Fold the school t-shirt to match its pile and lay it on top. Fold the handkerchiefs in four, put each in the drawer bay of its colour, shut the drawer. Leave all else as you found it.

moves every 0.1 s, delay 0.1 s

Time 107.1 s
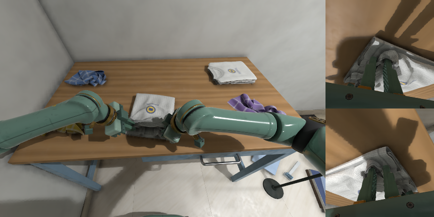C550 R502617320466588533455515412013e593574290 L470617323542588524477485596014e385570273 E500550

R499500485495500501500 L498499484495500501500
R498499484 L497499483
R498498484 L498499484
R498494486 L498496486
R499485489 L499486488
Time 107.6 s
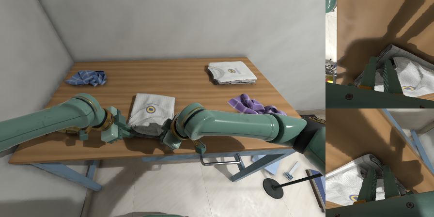C550 R502616312465589527455509411013e593574290 L469617315541589518477490597014e383568271 E500550

R499477491 L499476491
R499473494 L500472494
R500475496 L501474496
R500484498 L501484498
hold
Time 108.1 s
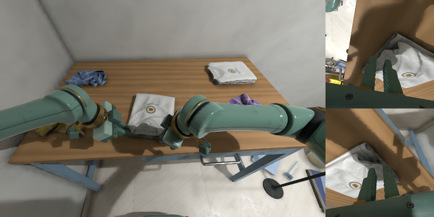C550 R501605308464589527455509411013e592568294 L468605312541589518478490597014e380563271 E500550

hold
hold
hold
hold
R503499511500498500540 L500500512499502504540
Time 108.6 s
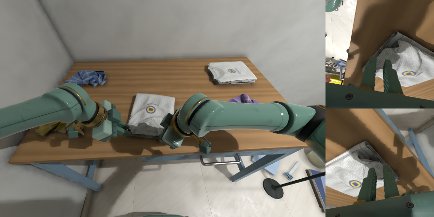C550 R501604308465589527455509411013e592567294 L468605312541590518478490597014e380562272 E500550

R505499524499496500540 L499501525498504508540
R506500536498494501521 L500501537497506511536
R506500542497493502500 L498501543496507513500
R507500544497493502500 L498500546496507514500
R509500545498493502500 L498501546496507514500
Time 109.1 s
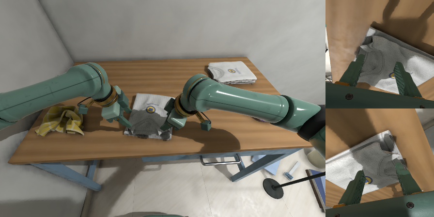C550 R504604325461590520464505407055e594565294 L468606328526596510489493599054e390560283 E500550

R509500545498493502500 L497501546496507514500
R509500543498493502500 L497501545496507514500
R507500537498494502500 L498500539497506513500
R505500529499496501500 L499499531498505510500
R502500516500498500500 L499499517500503506500
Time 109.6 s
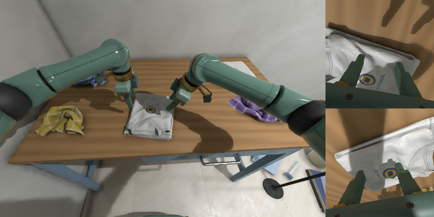C550 R508605346456589511475500403055e590564296 L466606351503600499502501600054e411553299 E500550

R500499505
L499500500
hold
hold
L499500499
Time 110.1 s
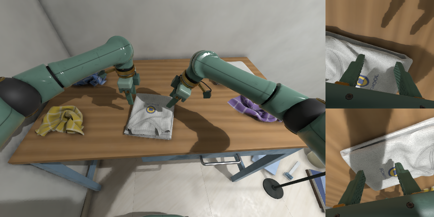C550 R508605349456589511476500403055e588564297 L466606354500600499504501600054e417552301 E500550

R498499498 L498500498 B501499500
R497499496 L497499497 B503498500
R496500496 L497499496 B504497500
R496500496 L496500495 B504496499
R495499494 L494500493 B505495499
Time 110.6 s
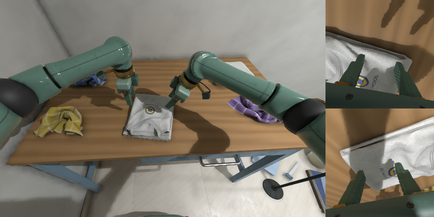C550 R507605348456589511476500403055e588564297 L465606353500600500504500600054e415552300 E500550

R494499492 L493499492 B506494499
R492500492 L493500493 B507493499
R492500492500499500500 L492500492 B508493499
R491500491 L491499491500499500500 B509492499
R490500490 L490499490 B509492499
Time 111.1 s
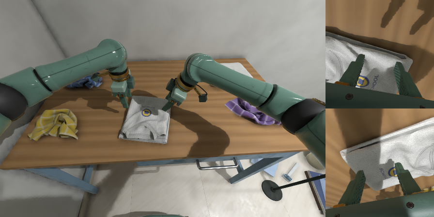C550 R503605344456589510477500403055e586564297 L461606349500600500503500600054e409553298 E500550

R490499489 L490499489 B510491499
R489499489 L489500488 B511490498
R489499489 L489500488 B511490498
R488500488 L488500487 B511490499
R487499486500499500500 L487499486499499500500 B512489499
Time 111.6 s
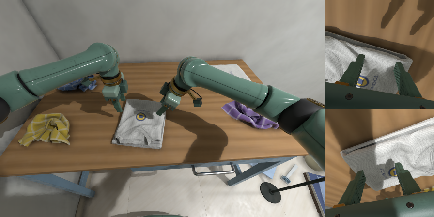C550 R497605339456589510477500403055e584565297 L455606343500600500503500600054e402553294 E500550

R487499487 L487499486 B513488498
R488500488 L488500487 B513489498
R488500487 L487500487 B512489498
R486499485 L486499486 B512488498
R487499486500499500500 L487499485 B513488499
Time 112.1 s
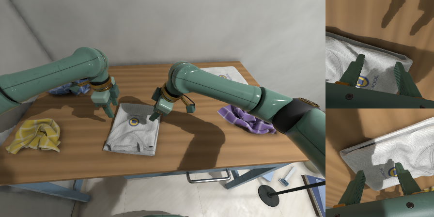C550 R491605332456589510478500403055e581565298 L448606336500600499502501600054e394552289 E500550

R488499487 L488499486 B513488499
R487500487 L487500487500499500500 B513489498
R487499486 L487499486 B513489498
R488499487 L488499487 B512489498
R488499488 L488500488 B511489499
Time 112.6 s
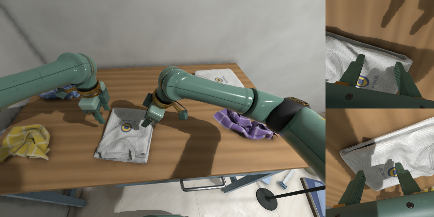C550 R484605325456589510478500402055e577566299 L442606329500600500501500600054e386551282 E500550

R489499488 L489500487 B511490499
R489500488500499500500 L489500488 B511490499
R490500490 L490500489 B510491498
R491500490 L491499489 B509491498
R491499490 L491499490 B509492499
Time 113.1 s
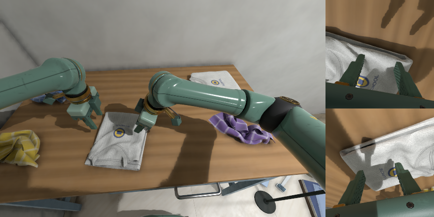C550 R478605319456589509479500402055e572566300 L436606323500600500501500600054e380551276 E500550

R492499491 L491499491500499500500 B508493499
R493499493 L493500492 B507494499
R494499493 L494499493 B506494499
R495499494 L495499494 B506495500
R496500495 L496500495 B505496500
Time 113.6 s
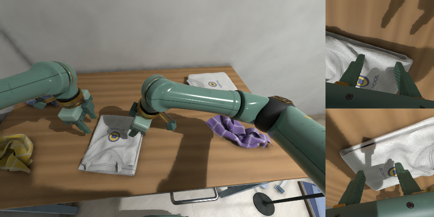C550 R474605315456589509479500402055e569566301 L432606319500600500500500600054e377550272 E500550

R496500496 L496500496 B504497499
R497500497 L497499496 B502498499
R499499497 B501498500
hold
hold
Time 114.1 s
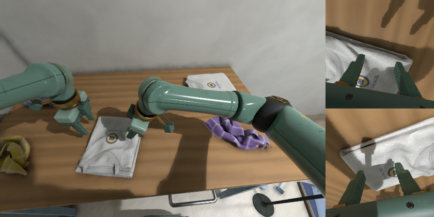C550 R473605314456589509479500402055e568566301 L431606317500600500500500600054e375550270 E500550

hold
hold
hold
R500500507499499500500 L504500507499501504500
R499500515498497501500 L508501515498503508500
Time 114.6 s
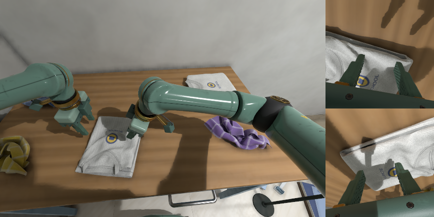C550 R473605314456589509480500402055e568566301 L431606317499600500500500600054e375550270 E500550

R499501521496496502500 L511502521497504511500
R499502522496496502500 L511502522497505513500
R498503520496496501500 L509502520497505514500
R498506516496496501500 L507502517497505514500
R498508512497496502500 L505505513498504512500
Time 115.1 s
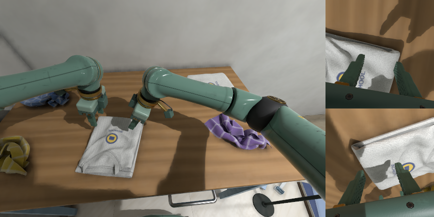C550 R472606325454589499487492401055e566566301 L436608328478597494508508599054e389549286 E500550

R499510509498497501500 L504508510499503509500
R499512506 L502510506500502505500
R499512503 L502512503500501502500
R500508501 L501508501
hold
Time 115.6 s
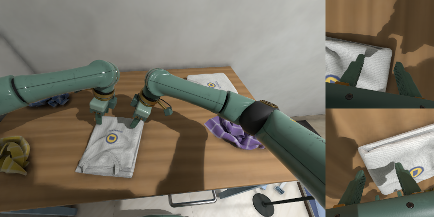C550 R471612328453588495491489401055e563569300 L437613332466594493511511599054e398550292 E500550

hold
hold
R501505501 L501506499
R502511502 L502512499
R502514501 L503515500
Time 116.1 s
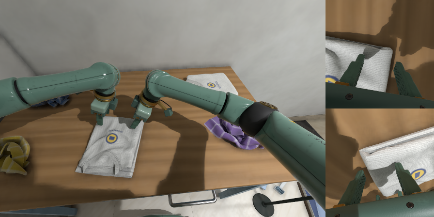C550 R471614329453588495490490401055e563570300 L437615332466594493511511599054e398552292 E500550

R501513501 L502514500
R501511501 L501511500
R501509500 L500508499
R500506500 L500506499
R500504499 L500504499
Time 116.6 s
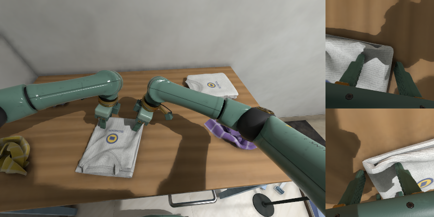C550 R472620329453588495490489401055e562573298 L438621332466594493511511599054e400556292 E500550

R500502499500500500500
hold
hold
hold
R500501500500500500497 L500500500500500500497
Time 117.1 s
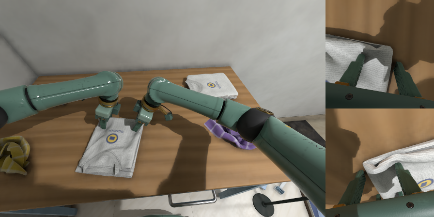C550 R472621329453588495490489401055e562574298 L438621332466594493511511599054e400556292 E500550

R500500500
R500500500501500500497 L500500499500500500497
R501501500501500500497 L500500499500500500497
R501501500
R500501500500500499497 L500500500501500500497
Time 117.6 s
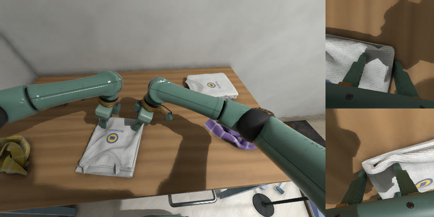C550 R472621329452588495490489401049e562574298 L438621332466594493511511599049e400556292 E500550

hold
R500501500501500500497 L500501500500500500497
hold
R501501501500500500497 L500501500500500500497
hold
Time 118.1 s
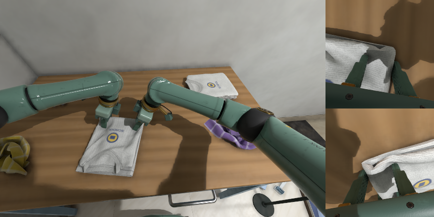C550 R472620329452588495490489401042e562574298 L438621332466594493511511599041e400556293 E500550

R500501501500500499497 L500500500501500500497
R500501500
R500501500501500500497 L499501500500500500497
hold
R501501500500500500497 L500501500500500500497
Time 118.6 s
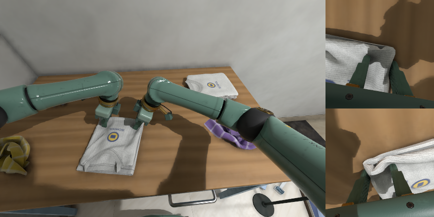C550 R472620330452588495490489401037e562573298 L438621332466594493511511599036e400556292 E500550

hold
R500502501501500499497 L500501501501500500497
hold
R501501500500500500497 L500501500500500500497
hold
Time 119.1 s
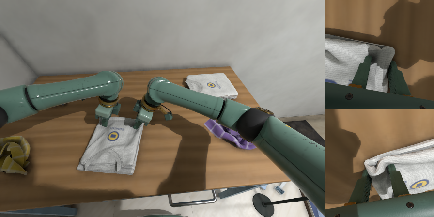C550 R472620330453588495491489401030e562573298 L438621332466594494511511599029e400556293 E500550

R500502501500500500497 L499501500500500500497
hold
R500501500501500499497 L500501500500500500497
hold
R501502500500500500497 L499501500500500500497
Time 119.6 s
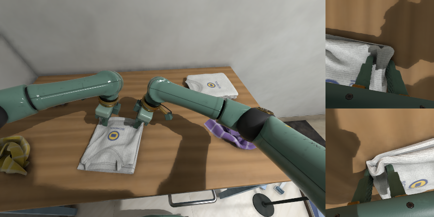C550 R472620329453588495491489401025e562573298 L438621332466594493511511599025e400556293 E500550

hold
R501502501500500500497 L500501500501500500497
hold
R500502500501500499497 L499502499500500500497
hold
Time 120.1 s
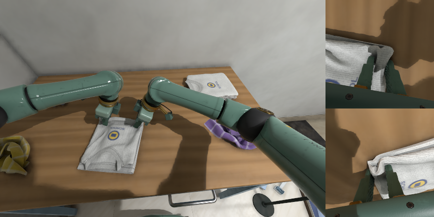C550 R472620330452588495491489401020e562574298 L438621333466594494511510599020e400556293 E500550

R500502500500500499497 L500502499500500500497
R501502500500500500490 L500501499500500500490
R501502501500500500491 L499502499500500500491
R501502501500500500493 L499502499499500500494
R500502501500500499494 L499502499499500500494
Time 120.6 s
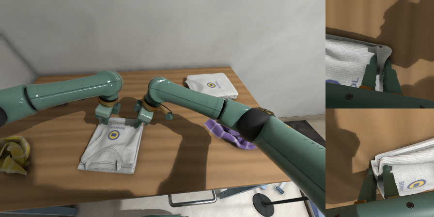C550 R472620330452588495491489401010e562573298 L438621333467594494511510599009e400556292 E500550

R500503500501500499495 L499503499500500500495
R501502500501500499495 L499503499500500500495
R501502500500500500495
hold
hold
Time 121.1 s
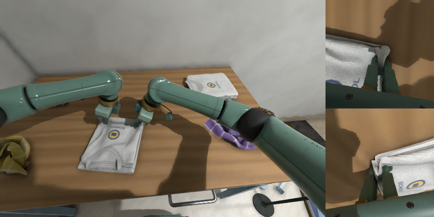C550 R472620330452588495491489401010e562573298 L438621333467594494511510599008e400556292 E500550

R500499499501500499500 L500499498
R500494497 L500495497501500500500
R501490495501500499500 L499491495502500500500
R501486494502500500500 L499486494502500500500
R501482493502500500500 L500481494503500500500
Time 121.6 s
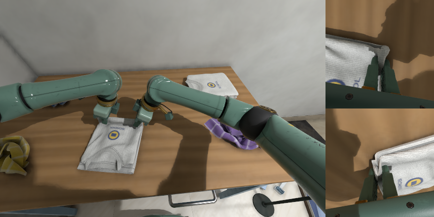C550 R472617328453588496491491401010e563572299 L438618331467594496511508599007e398554292 E500550

R501480492 L500479494503500500500
R500478492501500499500 L500478493503500500500
R499475493 L500476492502500500500
R499473493501500500500 L499475493502500500500
R498473494 L498474495503500500500
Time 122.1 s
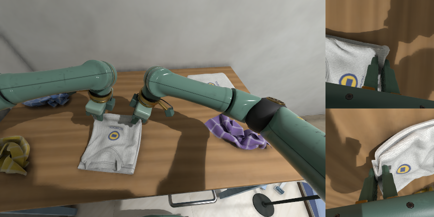C550 R472605324453588499490494401010e566567301 L438606328467594501511503599007e394547291 E500550

R497472495 L497472495
R495470496500500500500 L496470496502500500500
R495469496500501500500 L496468498502501500500e493483495
R496468495499503500500 L496468499502502500500
R496468495498504500500 L496468500502503500500
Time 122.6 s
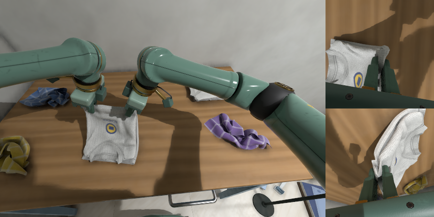C550 R470590322453588500489494401010e565558304 L436590326468594506512498599007e391537288 E500550

R495469494498504500500 L496469500502504500500
R495473494497504500500 L496472499501505500500
R494476494497505501500 L495475500501506500500
R493478496497506501500 L493479503500506500500
R491480497497507501500 L492481506500507500500
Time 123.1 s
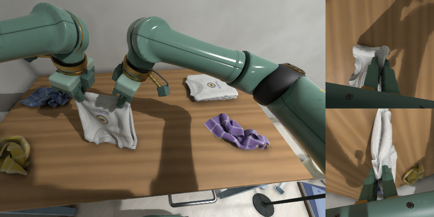C550 R467576319452588500480489403010e563547306 L434576326469594511521495598007e388528285 E500550

R489482502496509501500 L490482512499509500500
R486483505495511502500 L489483518499511501500
R483484509495513502500 L488485524498512501500
R481486511495514502500 L488486527498513501500
R480488512495514503500 L487488527499515501500e503502503
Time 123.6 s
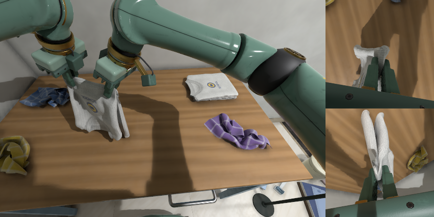C550 R460567322451587502463481409010e556539307 L428567335471595514538499592007e387527284 E500550

R479491511495515503500 L487490526500515501500e502506503
R479494508496515503500 L488493523500515501500
R479497506496515504500 L488497520500514501500
R479498505496514504500 L488498517501514501500
R479499503496514504500 L488499514501514500500
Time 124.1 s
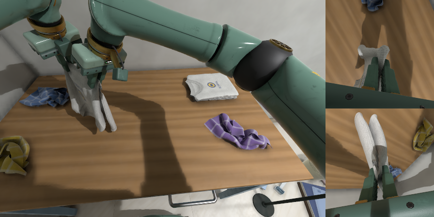C550 R449563326447585508442471424010e547535305 L422563348474595519561501579007e388531286 E500550

R478500502497514504500 L488500513501514500500
R478500501497514504500 L489500512501514500500
R478500500497514504500 L490500511501514501500
R478500499497514504500 L491500509500513501500
R479500499498513504500 L492500507500512500500
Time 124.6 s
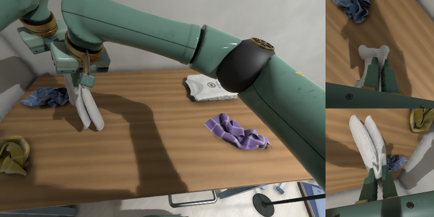C550 R437563327445582516427462443010e537533303 L416563354480594526579500561007e387538285 E500550

R481501499498512504500 L492500506501512500500
R483501498498510503500 L492501504501510500500
R484501498499509503500 L493501503500509500500
R486501498500508503500 L494501502500507500500
R489502498499506502500 L496500502501506500500
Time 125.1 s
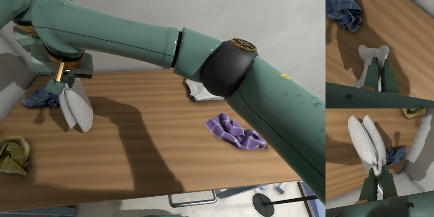C550 R427564327444579524420456459009e528532300 L412564357485595529589500545007e386542284 E500550

R494501498499503501500
hold
hold
hold
hold
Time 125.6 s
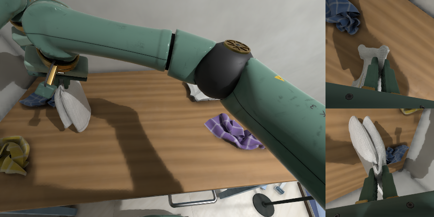C550 R425564326444579525419454462009e526532298 L411564358486594530591500541007e386543284 E500550

R500500499500501500500
hold
R500499499
hold
hold
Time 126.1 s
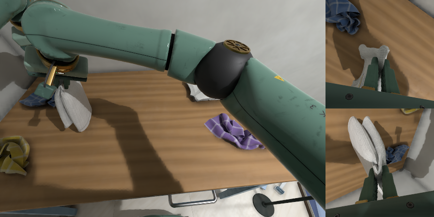C550 R425564326444579526419455463009e526532298 L411564358486594530591500541007e386543284 E500550

hold
hold
hold
hold
hold
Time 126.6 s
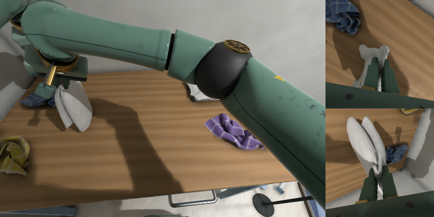C550 R425564326444579526419455463009e526532298 L411564358486594530591500541007e386543284 E500550

hold
hold
hold
hold
hold
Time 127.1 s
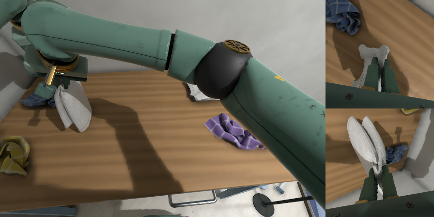C550 R425564326444579526419455463009e526532298 L411564358486594530591500541007e386543284 E500550

hold
hold
hold
hold
B502497498
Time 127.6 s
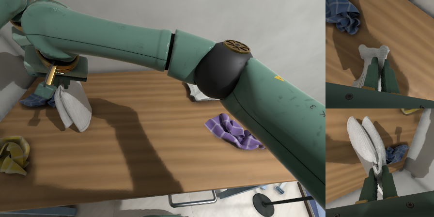C550 R425564326444579526419455463009e526532298 L411564358486594530591500541007e386543284 E500550

B504492494
B507486490
B511480485
R502499500 B514474481
B516469478
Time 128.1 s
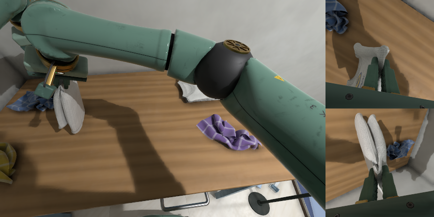C550 R425564326444579526419455463009e524532298 L411564358486594530591500541007e384543282 E500550

B518464475
L501499499 B519461472
B520459470
B521458469
B522457469
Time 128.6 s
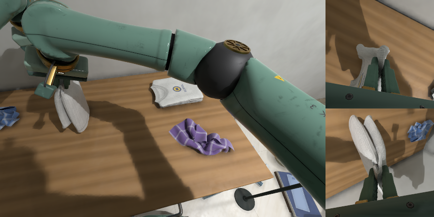C550 R425564326444579526419454463009e522532297 L411564358486594530591500541007e383543281 E500550

B521457469
B520459470
L500498498500501500500 B519461472
L500499499 B518465475
B516470478
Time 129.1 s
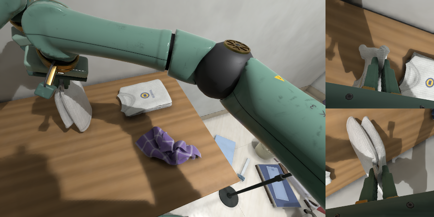C550 R425564326444579526419454463009e523532297 L411564358486594530591500541007e383543282 E500550

L499499499500500500500 B513475482
B510480486
B507487490
B504493494
hold
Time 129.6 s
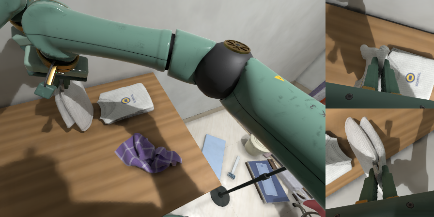C550 R425564326444579526419454463009e525532298 L411564357486594530591501541007e385543283 E500550

L499500499
hold
hold
L501499500
hold
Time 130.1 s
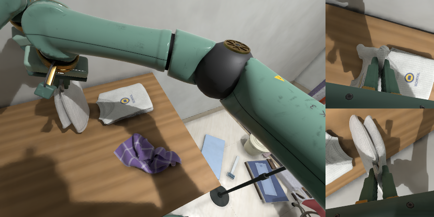C550 R425564326444579526419454463009e526532298 L411565358486594530591500541007e386543284 E500550

hold
hold
hold
hold
hold
